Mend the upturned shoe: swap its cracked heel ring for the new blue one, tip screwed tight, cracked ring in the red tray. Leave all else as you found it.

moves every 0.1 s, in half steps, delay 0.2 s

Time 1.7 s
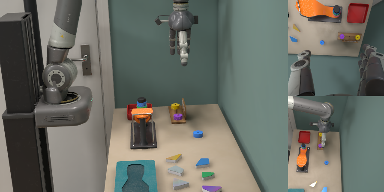C518 R535610711500600500497500600152t500408676i530590678m500590678r470590678e437530708

hold
Ri500503499r500503499
Ri500513494r500513494
Ri500520490r500520490
Ri500527483r500527483
Ri500521485r500521485
Ri500513490r500513490
Ri500507494r500507494
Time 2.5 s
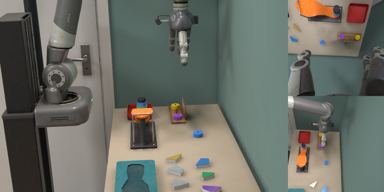C518 R535610711500600500497500600152t500407676i530618663m500590678r470618663e437530708

hold
Rt500501500i500501499m500499500r500501499
R488502499t500509500m500491500
R470502497t500512500m500488500
R453502497t500511499m500489499
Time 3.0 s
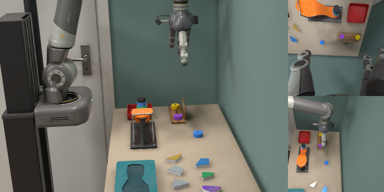C518 R534611711500600500497500600152t500410676i530625657m500587679r470625657e436529708

R443506496t500509499m500490499
R439510496t500507500m500489500
R435512494t500507500m500488500
R435514494t500507500m500488500
R437516494t500507500m500488500
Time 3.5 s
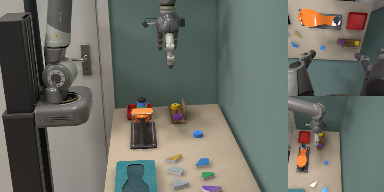C518 R519613710501600500497500600119t500425676i530625657m500567678r470625657e421527709

R441520496t500508500m500488500
R447526495t500508499m500488500
R455528496t500509499m500489500
R464526498t500509500m500495500
R476518498t500510500m500497500
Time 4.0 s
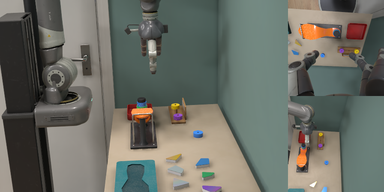C518 R504619709501600500497500600089t500436676i530625657m500549678r470625657e407527710

R490508499t500510500
Rt500510500
Rt500501500m500494500
Rt500501500m500499500
Rt500503500m500496500
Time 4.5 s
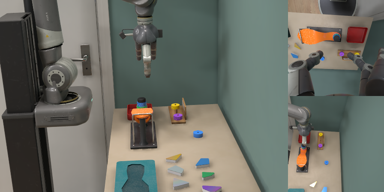C518 R500621709501600500497500600075t500448676i530625657m500546678r470625657e405527710

R494510501t500512499i500496504m500486498r500496504
R482524500t500508500i500500499m500495500r500500499
R476538500t500506500i500499500m500492499r500499500
R476550502t500516498i500496503m500480495r500496503
R480558502t500503500i500501499m500497500r500501499
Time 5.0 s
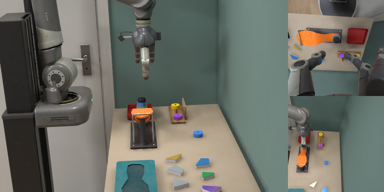C518 R498625709500600500497500600057t500456676i530623659m500536677r470623659e404527711

R484562500i500503498m500509502r500503498
R490556501
R494548501
R496532500
hold
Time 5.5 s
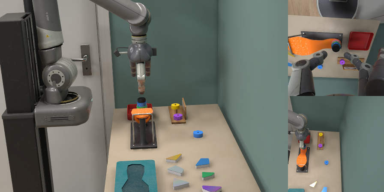C518 R494642709500600500497500600054t500460676i530625656m500537678r470625656e406527710

hold
hold
R500502500t500501500m500499500
R500506500t500505500m500495500
R500512500t500500501m500499500
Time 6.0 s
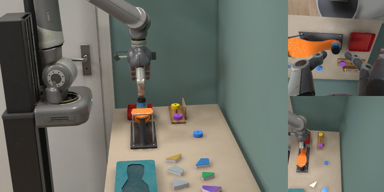C518 R493643709500600500497500600055t500460676i530625656m500538678r470625656e407527710

R498516502t500507499i500497503m500489498r500497503
R498520502t500503500i500499500m500498500r500499500
R500522500t500507499i500498501m500491498r500498501
R502522498t500500501i500501499m500503501r500501499
R502518498i500505496r500505496
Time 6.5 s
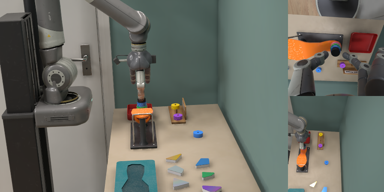C518 R493648709500600500497500600043t500465675i530622659m500531677r470622659e409527710

R498514500t500498500i500505496r500505496
Rt500499500i500503497r500503497
hold
hold
R502500500t500505500m500495500
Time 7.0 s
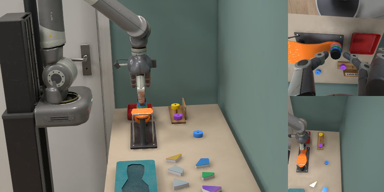C518 R493651709500600500497500600045t500465676i530622659m500533678r470622659e411527710

hold
Rt500505500m500495500
R500500500t500505500m500495500
Rt500505500m500495500
Rt500505500m500495500
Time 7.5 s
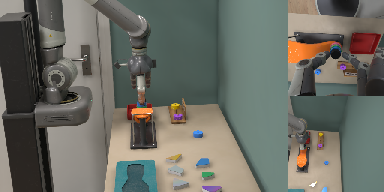C518 R493651709500600500497500600034t500470676i530622660m500527678r470622660e412527710

Rt500499500m500495500
Rt500503499m500496499
Rt500506498i500500499m500492497r500500499
Rt500509497i500496504m500489496r500496504
Ri500493506r500493506
Rt500509497i500493505m500489496r500493505
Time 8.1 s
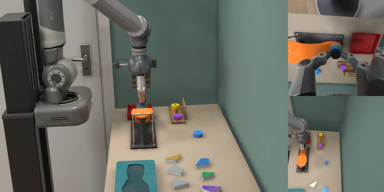C518 R493651709500600500497500600028t500472676i530618663m500524678r470618663e412527710

Rt500509498i500493505r500493505
Ri500493505r500493505
Ri500493504m500488496r500493504
hold
hold
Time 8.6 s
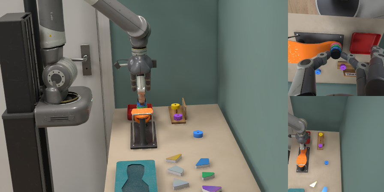C518 R493651709500600500497500600028t500472676i530609669m500524678r470609669e412527710

Ri500495503r500495503
Ri500493503r500493503
hold
hold
Ri500496502r500496502
hold
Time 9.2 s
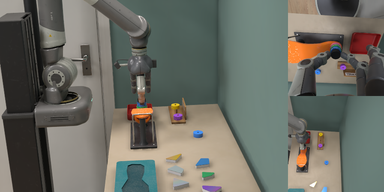C518 R493651709500600500497500600028t500472676i530597675m500524678r470597675e412527710

hold
hold
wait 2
R500500500500494500500
R500500500500482500500
R500500500500472500500
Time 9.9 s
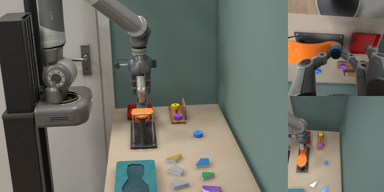C518 R493651709500600500496500600028t500472676i530594677m500524678r470594677e412527710

R500500500500470500500
R500500502500470500500
R500500500500470500500
R500500500500470500500
R500500500500470500500
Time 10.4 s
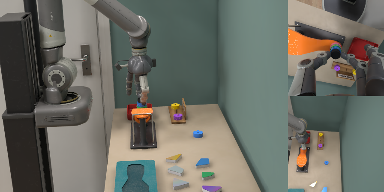C518 R493651709500600501468500595028t500472676i530594677m500524678r470594677e412527709

R500500500500470500500
R500500500500468500500
R500500500500468500500
R500500500500470500500
R500500500500478500500
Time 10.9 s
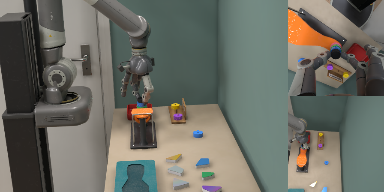C518 R493651709500600501442500581028t500473676i530594677m500524678r470594677e412527709

hold
R500500500500498500500
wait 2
Rt500504499m500494498
Rt500501500m500499500
Rt500498500m500501500
Rt500497500m500502500
Rt500496500m500503500
Rm500503500
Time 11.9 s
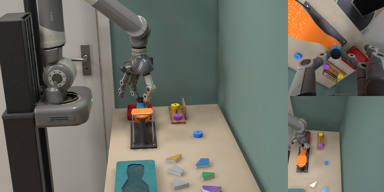C518 R493651709500600501434500575034t500470676i530594677m500526678r470594677e412527709

Ri500509496m500503500r500509496
Ri500517491r500517491
Ri500517490r500517490
Ri500516490m500501500r500516490
Ri500514489r500514489
Ri500511491r500511491
